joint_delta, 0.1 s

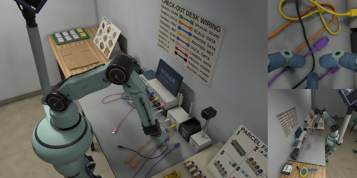R joints 41 48 109 82 29 -78, 460 -267 47, 47 18 -87, 71 -66 25, 24, tips 0 -20 133, 17 10 132, -17 10 133. Torso joints 322. Base. Camera -78 -919 1112, 36 68 -63, 88 -47 0

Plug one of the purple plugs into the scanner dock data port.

R489507487499496512501t500500500i500501500m500500500
